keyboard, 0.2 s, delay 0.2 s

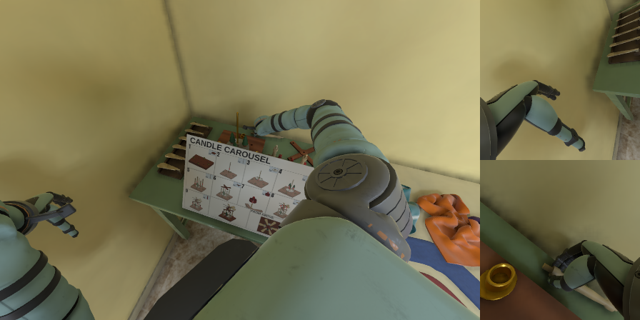R 115 613 682, -15 97 17, 29 -12 95, 14, tips 13 25 104, 20 52 106, 5 52 105. L -390 400 131, 0 100 0, 66 0 -75, 81, tips 13 10 103, 18 -89 104, 3 -90 105. Base. Head -41 49. Camera 627, 3 78 62, 100 -4 0

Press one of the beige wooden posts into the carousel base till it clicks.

R> d1 s1 e3 x14 thumb -1 0 -1 middle 0 -1 -1
